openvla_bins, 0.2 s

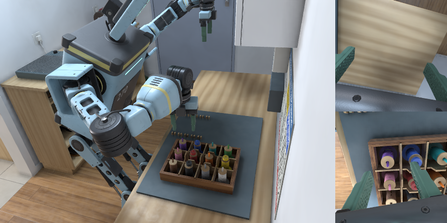R 61 58 1025, 10 83 54, 98 1 -20, 60. L 193 -375 1341, 9 83 55, 33 -55 77, 110. Base. Camera 751, -9 -83 -55

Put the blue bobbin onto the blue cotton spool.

99 113 136 128 128 128 138 128 128 128 128 128 128 255 128 128 128
